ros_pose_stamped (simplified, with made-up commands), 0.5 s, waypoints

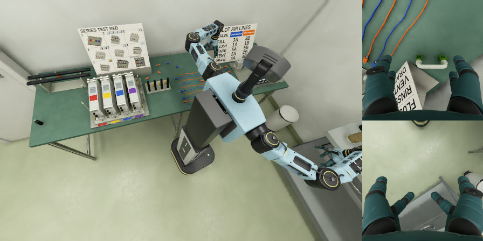R 489 -493 169, -6 6 -100, 74 68 0, 112, tips 19 -74 128, 19 73 128, -19 25 130, -19 -25 130. L 376 615 133, -1 -1 -100, -48 87 -1, 112, tips 19 66 131, 19 -66 131, -19 -66 132, -19 65 131. Base. Camera -417 -192 966, 27 34 -90, 88 -46 9
right_pose: {position: {x: 0.4890, y: -0.4926, z: 0.1686}, orientation: {x: -0.402, y: -0.914, z: -0.017, w: 0.042}}
right_gripper: {position: 0.1117}
right_thumb: {thumb_x: 0.0190, thumb_y: -0.0739, thumb_z: 0.1280}
right_index: {index_x: 0.0186, index_y: 0.0733, index_z: 0.1278}
right_middle: {middle_x: -0.0186, middle_y: 0.0253, middle_z: 0.1302}
right_ring: {ring_x: -0.0186, ring_y: -0.0255, ring_z: 0.1305}
left_pose: {position: {x: 0.3765, y: 0.6153, z: 0.1326}, orientation: {x: 0.250, y: -0.968, z: 0.005, w: 0.004}}
left_gripper: {position: 0.1117}
left_thumb: {thumb_x: 0.0187, thumb_y: 0.0660, thumb_z: 0.1310}
left_index: {index_x: 0.0186, index_y: -0.0663, index_z: 0.1312}
left_middle: {middle_x: -0.0186, middle_y: -0.0657, middle_z: 0.1316}
left_ring: {ring_x: -0.0186, ring_y: 0.0653, ring_z: 0.1314}
base: {forward: 0.0000, left: 0.0000, turn_left: 0.000}

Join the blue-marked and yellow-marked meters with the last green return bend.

right_pose: {position: {x: 0.4889, y: -0.4924, z: 0.1687}, orientation: {x: -0.402, y: -0.914, z: -0.016, w: 0.042}}
left_pose: {position: {x: 0.3728, y: 0.6472, z: 0.0441}, orientation: {x: 0.251, y: -0.968, z: 0.001, w: 0.001}}
left_thumb: {thumb_x: 0.0187, thumb_y: 0.0658, thumb_z: 0.1311}
left_index: {index_x: 0.0186, index_y: -0.0662, index_z: 0.1313}
left_middle: {middle_x: -0.0186, middle_y: -0.0661, middle_z: 0.1314}
left_ring: {ring_x: -0.0186, ring_y: 0.0658, ring_z: 0.1312}
base: {forward: 0.0001, left: -0.0001, turn_left: 0.000}
